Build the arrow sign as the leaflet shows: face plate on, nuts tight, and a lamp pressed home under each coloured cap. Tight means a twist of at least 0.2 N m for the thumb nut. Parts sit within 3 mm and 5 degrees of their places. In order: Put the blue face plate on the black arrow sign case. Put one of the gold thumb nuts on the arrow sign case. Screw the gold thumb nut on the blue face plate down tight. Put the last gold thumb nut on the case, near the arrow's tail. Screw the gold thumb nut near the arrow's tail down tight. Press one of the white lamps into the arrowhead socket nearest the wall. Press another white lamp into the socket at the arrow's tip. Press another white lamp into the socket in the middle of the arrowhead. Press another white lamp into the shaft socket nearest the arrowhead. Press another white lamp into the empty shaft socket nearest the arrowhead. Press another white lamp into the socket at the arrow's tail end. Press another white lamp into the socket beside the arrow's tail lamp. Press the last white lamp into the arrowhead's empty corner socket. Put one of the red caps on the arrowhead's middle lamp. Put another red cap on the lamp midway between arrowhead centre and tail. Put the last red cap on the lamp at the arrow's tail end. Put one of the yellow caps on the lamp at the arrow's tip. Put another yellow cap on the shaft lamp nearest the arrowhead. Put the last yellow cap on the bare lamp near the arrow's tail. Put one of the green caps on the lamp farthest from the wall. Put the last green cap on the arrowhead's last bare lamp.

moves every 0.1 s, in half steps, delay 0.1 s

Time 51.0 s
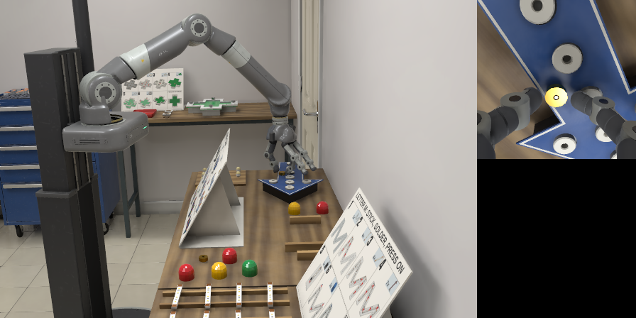C516 R535655754503600499584497446031t500472676i530622659m500526678r470622659e459522740

R500500500501396502500i500502499
R499500498501396502500
R499498498500396500500
R500498500500396500500
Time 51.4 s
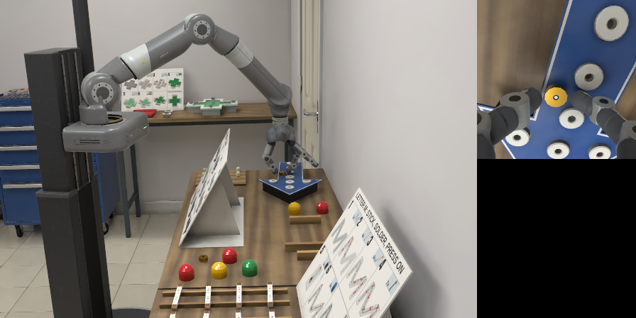C516 R535655754503600501597497523031t500472676i530625657m500526678r470625657e463521730

R500500500500394500500
R500502500500394500500
R500502500500396500500
R500500500500396500500
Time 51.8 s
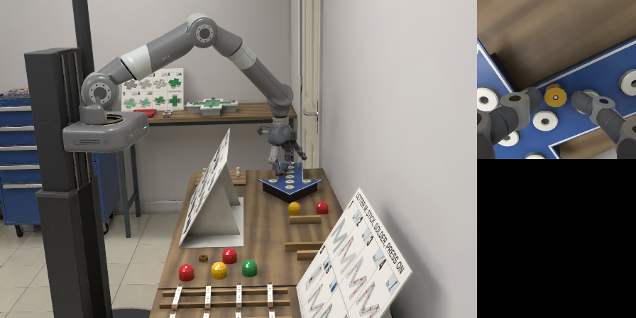C516 R535655754502600502549497587031t500472676i530625657m500526678r470625657e466521721

R499502498501396502500
R501502497501394502500
R500502500500394500500
R500502500502396499500
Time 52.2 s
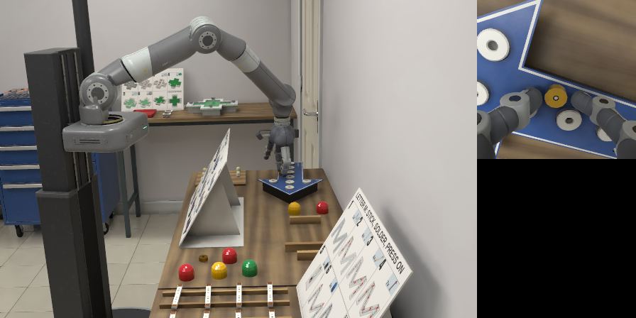C516 R535655754499600503471497596030t500473675i530625657m500526678r470625657e469525713

R504502498502398499500t500498501
R501504497500418500500
R502502499500442500500t500496501
R503502501500468500500
